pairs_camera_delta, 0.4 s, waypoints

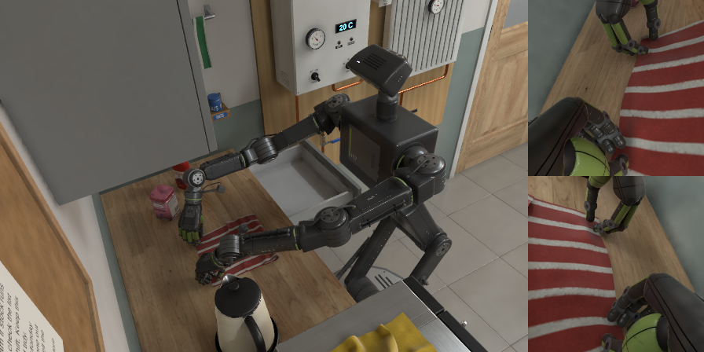R -233 224 1482, 10 76 64, -20 64 -74, 15, tips 16 35 123, 21 64 124, 4 65 124, -13 62 122, -27 64 110. L -159 328 1342, 11 78 62, 89 19 -40, 7, tips 16 -39 122, 21 -60 123, 4 -62 124, -12 -61 121, -28 -63 109. Base. Camera 2002, -9 -78 -62

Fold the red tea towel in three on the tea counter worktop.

R: position x=+1 y=+2 z=+2 rotation rx=+0.0 ry=+0.1 rz=-0.1 grip=-15 thumb thumb_x=+2 thumb_y=+22 thumb_z=-8 index index_x=-1 index_y=-12 index_z=-3 middle middle_x=+0 middle_y=-7 middle_z=-2 ring ring_x=+0 ring_y=-2 ring_z=+0 little little_x=+0 little_y=-2 little_z=+0 | L: position x=+0 y=+2 z=+1 rotation rx=+0.0 ry=+0.2 rz=-0.1 grip=+9 thumb thumb_x=-1 thumb_y=+8 thumb_z=+2 index index_x=+0 index_y=-4 index_z=+2 middle middle_x=+0 middle_y=-1 middle_z=+2 ring ring_x=+0 ring_y=-3 ring_z=+0 little little_x=+0 little_y=-2 little_z=+0 | base forward=+0 left=+0 turn_left=+0.0
